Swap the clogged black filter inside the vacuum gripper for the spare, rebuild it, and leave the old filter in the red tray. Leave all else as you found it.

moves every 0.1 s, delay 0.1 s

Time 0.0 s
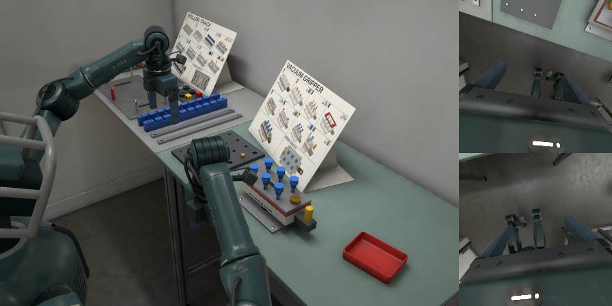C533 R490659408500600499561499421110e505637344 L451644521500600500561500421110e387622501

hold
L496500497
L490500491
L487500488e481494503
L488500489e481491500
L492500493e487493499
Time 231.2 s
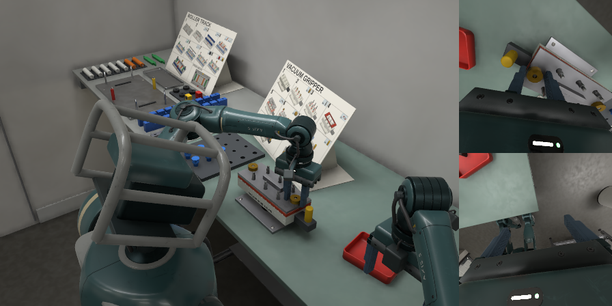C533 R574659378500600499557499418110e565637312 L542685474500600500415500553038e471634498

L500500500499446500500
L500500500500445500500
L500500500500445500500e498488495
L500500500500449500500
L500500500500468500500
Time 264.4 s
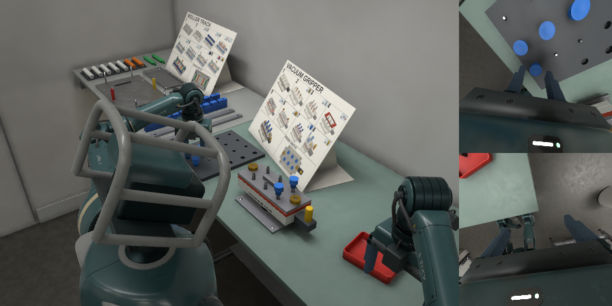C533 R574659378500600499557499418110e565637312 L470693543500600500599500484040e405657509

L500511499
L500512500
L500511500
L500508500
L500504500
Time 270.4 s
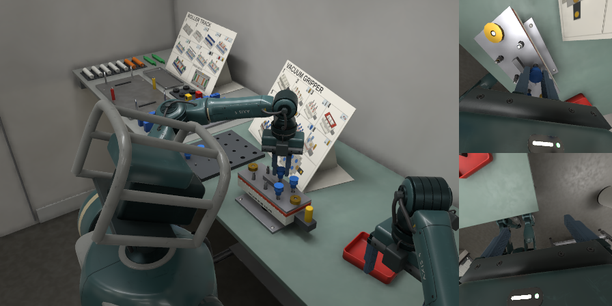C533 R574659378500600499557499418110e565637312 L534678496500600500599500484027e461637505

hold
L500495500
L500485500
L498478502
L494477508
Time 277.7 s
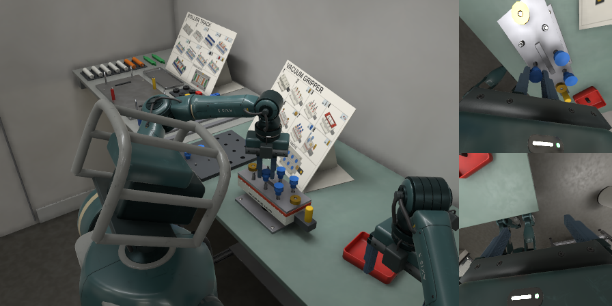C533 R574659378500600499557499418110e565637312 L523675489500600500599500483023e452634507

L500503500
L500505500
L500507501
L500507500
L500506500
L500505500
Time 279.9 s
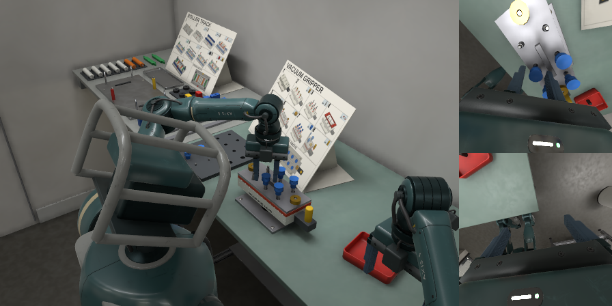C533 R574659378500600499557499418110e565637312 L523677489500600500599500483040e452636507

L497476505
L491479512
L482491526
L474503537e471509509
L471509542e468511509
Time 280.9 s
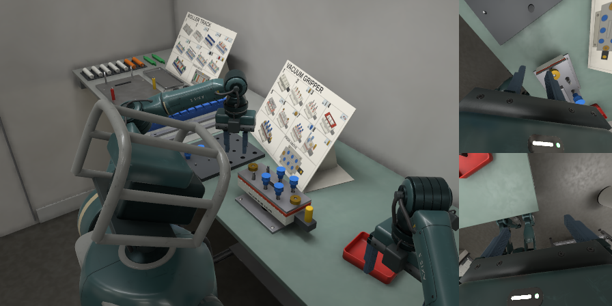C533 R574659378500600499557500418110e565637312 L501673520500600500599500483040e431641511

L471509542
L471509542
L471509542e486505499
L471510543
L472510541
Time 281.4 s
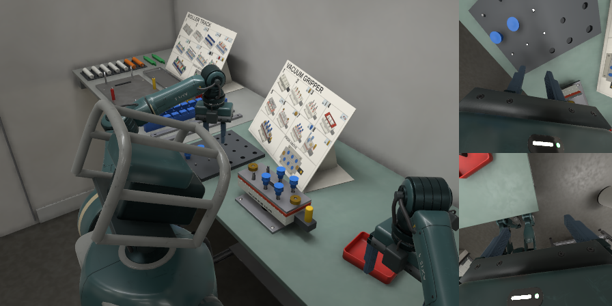C533 R574659378500600499557500418110e565637312 L485679544500600500599500483040e421646512

L473512539
L478516531
L485521523
L492522513
L497520504
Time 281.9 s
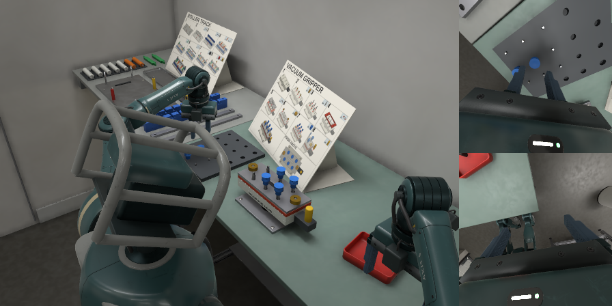C533 R574659378500600499557499418110e565637312 L473688561500600500599500483040e419650512

L500514500
L501509500
hold
hold
hold
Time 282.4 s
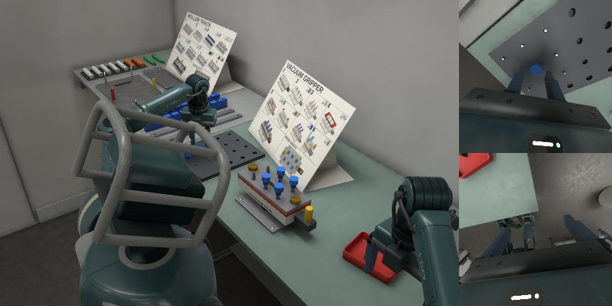C533 R574659378500600499557499418110e565637312 L473693561500600500599500483040e418652512

L501504499
L501509499
L501512500
L500512500
L500510500
L500508500
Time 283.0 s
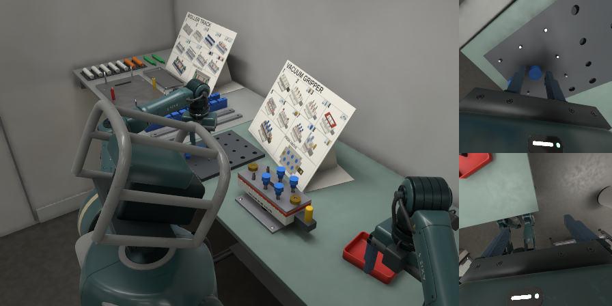C533 R574659378500600499557499418110e565637312 L473698561500600500599500484040e417654512

hold
hold
L500500500
hold
L500500500500500500476
hold
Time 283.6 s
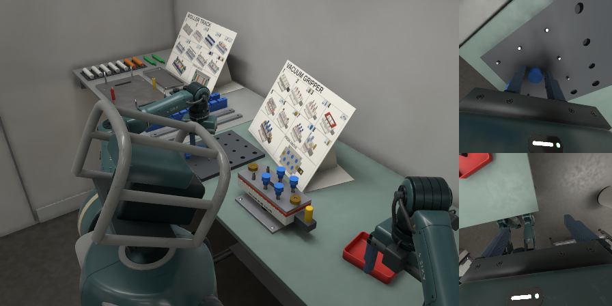C533 R574659378500600499557499418110e565637312 L473700561500600500599500484040e417654512

hold
hold
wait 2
L500499500
L500492500500500500490
L501482500
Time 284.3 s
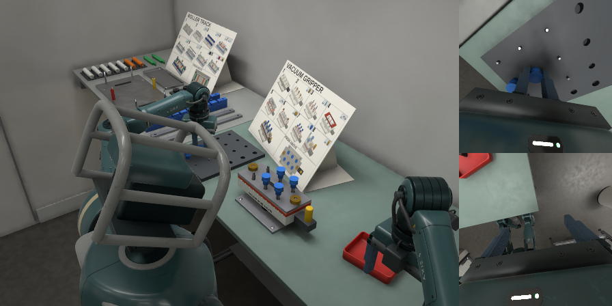C533 R574659378500600499557499418110e565637312 L473700561500600500599500484023e417654512

L503470498e505487499
L506462494
L515465483
L526472473
L533480467
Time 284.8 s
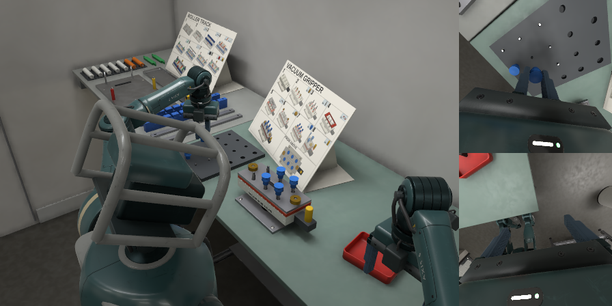C533 R574659378500600499557499418110e565637312 L477684557500600500599500484023e420648512

L537485464
L536489464
L536490463
L536490463e522488498
L537489463e526487497
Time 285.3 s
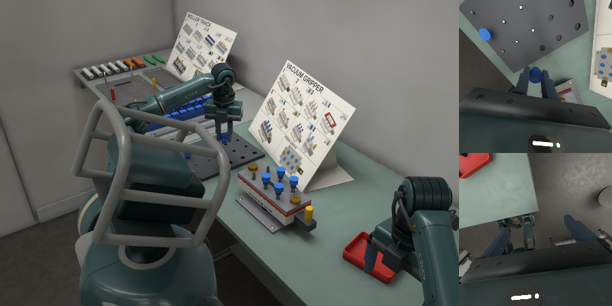C533 R574659378500600499557499418110e565637312 L496676538500600501599500484023e429644512

L537489464e528489496
L536490464e529489494
L536490464e530488492
L534490466e530489491
L530494471e526491491
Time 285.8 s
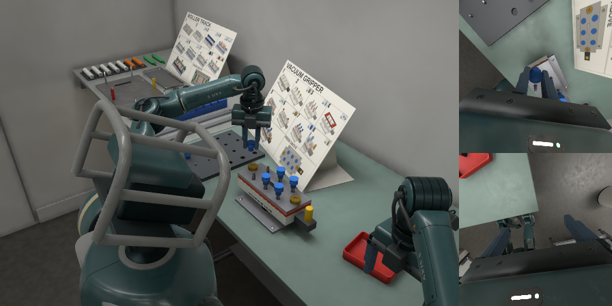C533 R574659378500600499557499418110e565637312 L516670518500600500599500484023e445637509

L524500476
L513509486
L505516495
L501515500
L500509501
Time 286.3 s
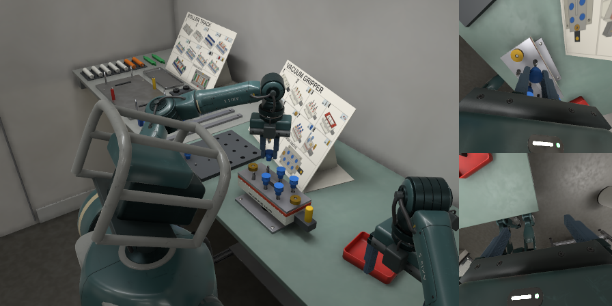C533 R574659378500600499557499418110e565637312 L527672508500600500599500484023e454636507

L500504500
hold
hold
hold
L499500499
L499501499
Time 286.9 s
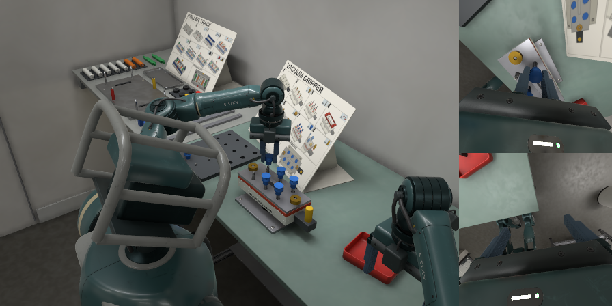C533 R574659378500600499557499418110e565637312 L527675508500600500599500484023e454637507

L499503499
L500505500
L500506500
L500506500
L500506500
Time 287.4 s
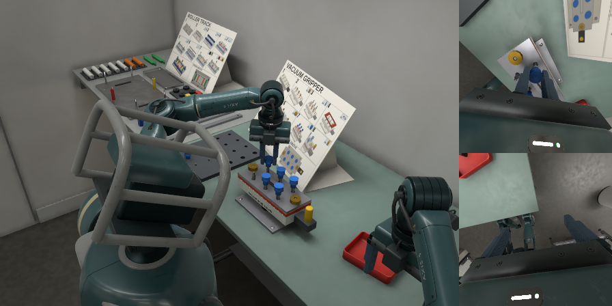C533 R574659378500600499557499418110e565637312 L526676507500600500599500484023e453638508

L500506500
L500505500
L500505500
hold
hold
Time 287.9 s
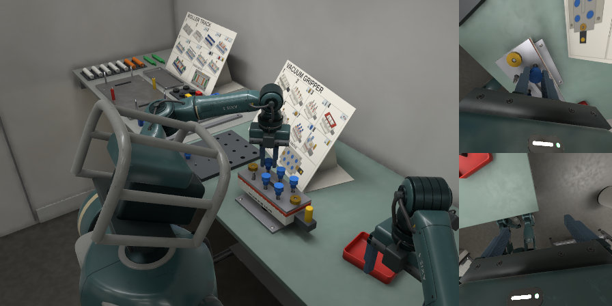C533 R574659378500600499557500418110e565637312 L526678507501600501599500484023e453638508

L500501500
L500499500
hold
hold
L499499499
hold
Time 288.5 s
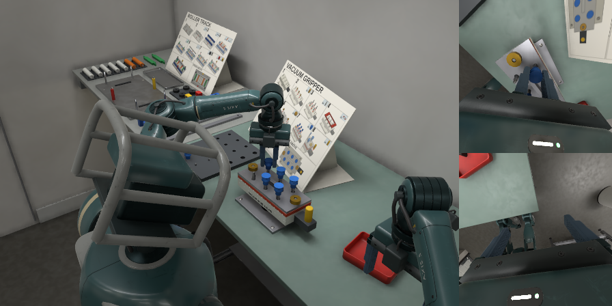C533 R574659378500600499557499418110e565637312 L526678507500600500599500484023e453638508

L500499500499500500517
hold
hold
hold
hold
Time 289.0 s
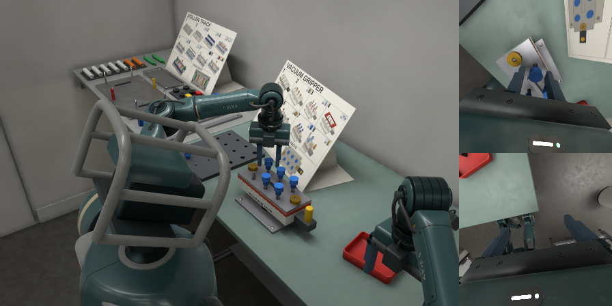C533 R574659378500600499557499418110e565637312 L526678507500600500599500484040e453639508

hold
L500494500
L500484500
L497477501
L492475505
L482483514
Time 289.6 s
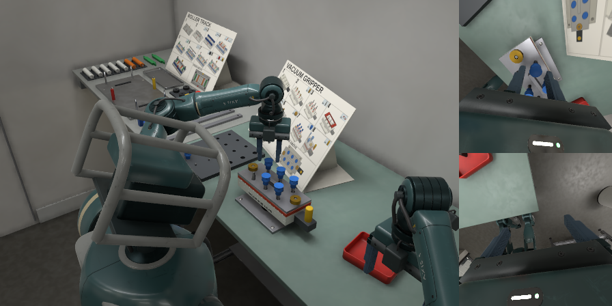C533 R574659378500600499557499418110e565637312 L526672508500600500599500483040e453636507

L468497524
L459508529
L458511531e461510508
L458511531
L458510531
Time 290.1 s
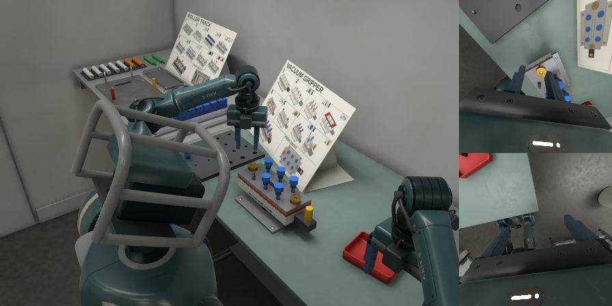C533 R574659378500600499557500418110e565637312 L509671520500600500599500484040e438639511

L458511531
L457512531
L457511531
L458511531
L459512531
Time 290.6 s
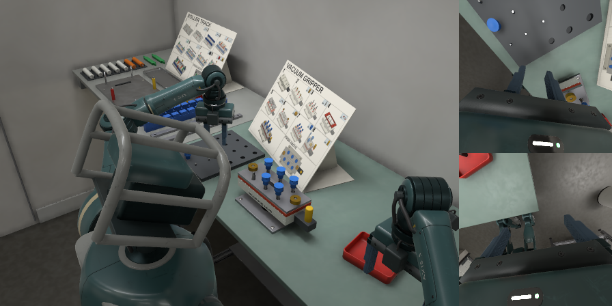C533 R574659378500600499557500418110e565637312 L485677537500600499599499483040e419647511

L459512530
L463515527
L471521521
L481524514
L491522507
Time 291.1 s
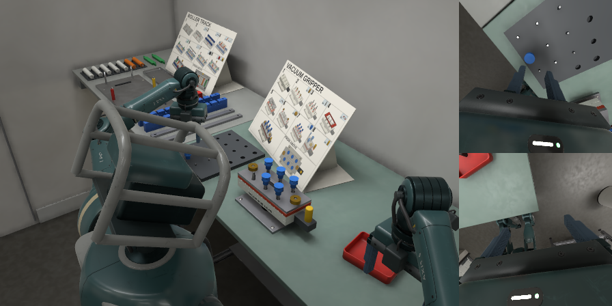C533 R574659378500600499557500418110e565637312 L465685552500600499599500483040e408654509

L498518502
L500512500
L500506499
L500502499
hold
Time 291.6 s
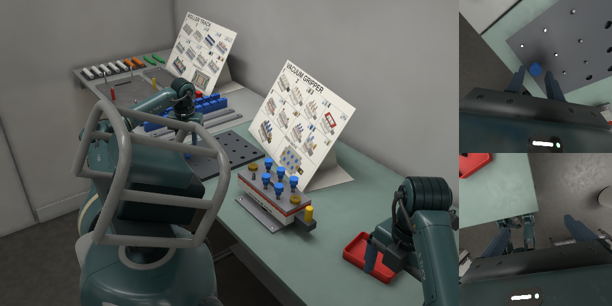C533 R574659378500600499557499418110e565637312 L462693554500600500599500484040e405656509

hold
L500504500
L500508500
L500511500
L500511500
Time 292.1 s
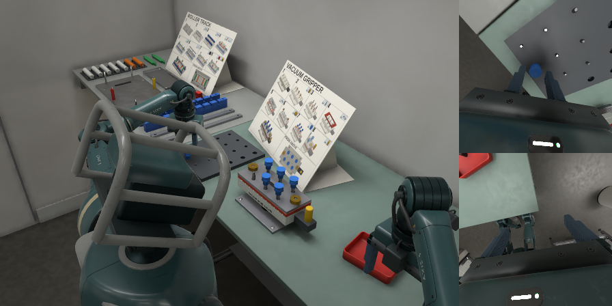C533 R574659378500600499557499418110e565637312 L462696554500600500599500484040e404657509

L500510500e497498498
L500507500
L500503500
L500502500
hold
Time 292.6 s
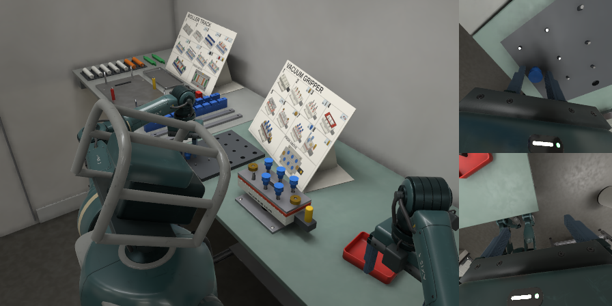C533 R574659378500600499557499418110e565637312 L462700554500600500599500484040e404657508

hold
L500500500500501500476
hold
hold
hold
hold
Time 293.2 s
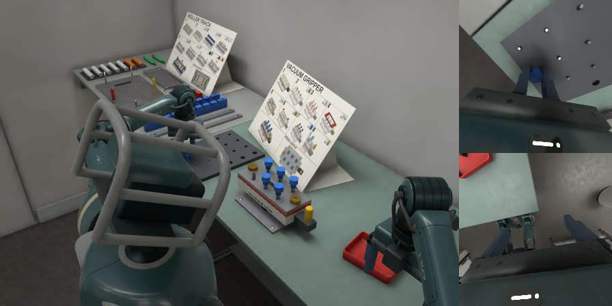C533 R574659378500600499557499418110e565637312 L462700554500600500598500483024e404657508

hold
L500498500
L500491500500500500490
L500482500
L502471498
L506463494
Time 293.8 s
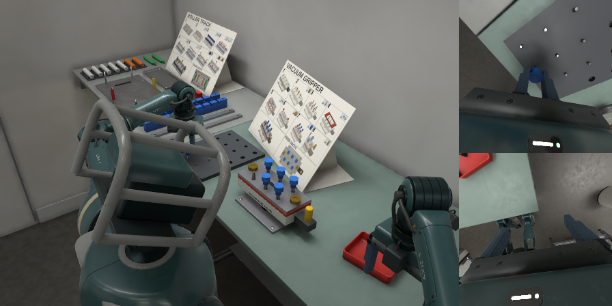C533 R574659378500600499557499418110e565637312 L462694553500600500598500483023e404656508

L516465483
L527472473
L533480467
L536486464
L536489463e519488503
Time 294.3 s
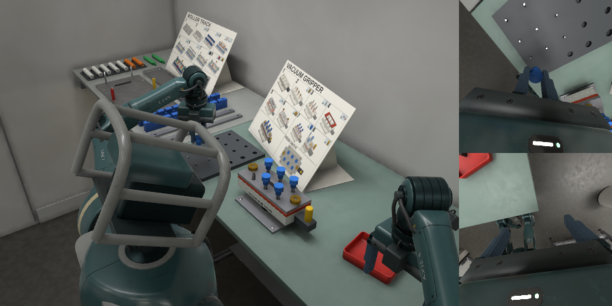C533 R574659378500600499557499418110e565637312 L475679541500600500599500483023e411651510

L536490463e521485502
L536489463
L536489463
L536490463
L536490464
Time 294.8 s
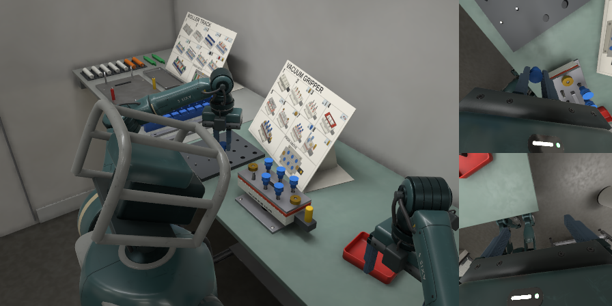C533 R574659378500600499557499418110e565637312 L495673521500600500599500483023e423644511

L535489464500500500500
L534490465e532483494
L530495470
L523500477
L513509486
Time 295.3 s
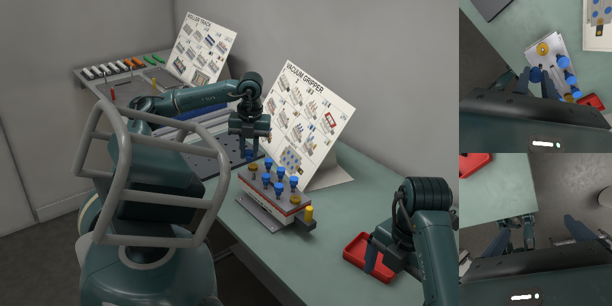C533 R574659378500600499557499418110e565637312 L513668502500600500599501483023e440636509

L505516495
L501515500
L500509501
L500504500
hold
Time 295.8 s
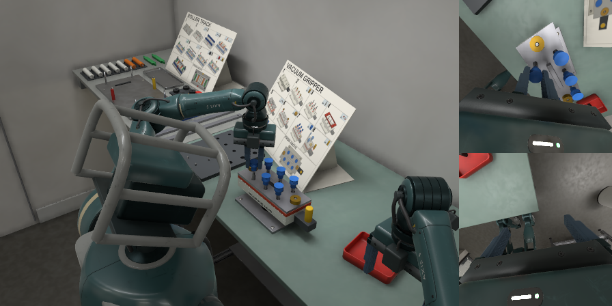C533 R574659378500600499557499418110e565637312 L515674500500600500599500483023e443637510

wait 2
L500500500
L500501499
L500503499
L500504500
L500505500
L500506500
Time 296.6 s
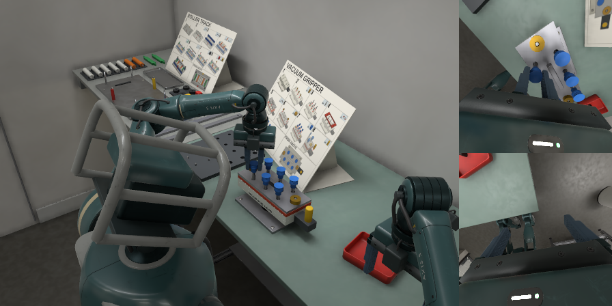C533 R574659378500600499557499418110e565637312 L515676500500600500599500483023e443638510

L500506500
L500506500
L500505500
L500505500
hold
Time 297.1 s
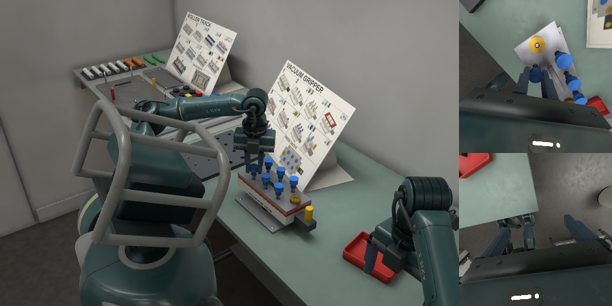C533 R574659378500600499557500418110e565637312 L515678500500600500599500483023e443639510

hold
L500501500
L500498500
hold
hold
L500498500500500500517
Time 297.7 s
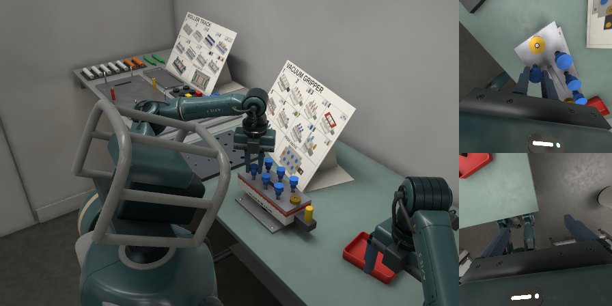C533 R574659378500600499557499418110e565637312 L515678500500600500599500483023e443639510

hold
hold
hold
L500499500
L500491499
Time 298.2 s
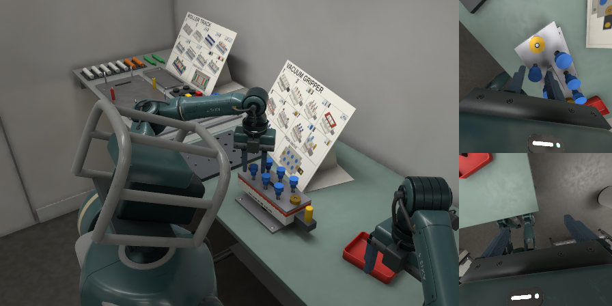C533 R574659378500600499557499418110e565637312 L515678500500600500599500483040e443639510

L499481499
L494470495e498486495
L487464490e493482494
L477464483e484479493
L471469479e477478492
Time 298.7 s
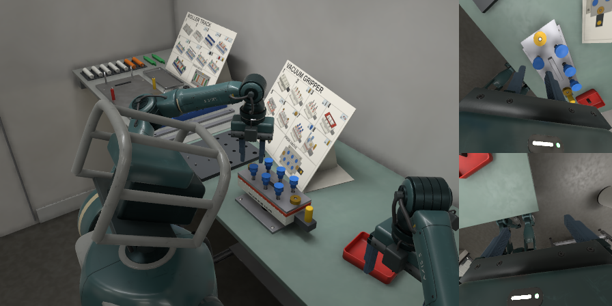C533 R574659378500600499557499418110e565637312 L513665497500600500599500483040e442634508

L470476478e476481492
L473481479e480488494
L477485483e483491495
L482489487e485491494
L490495493e492494496
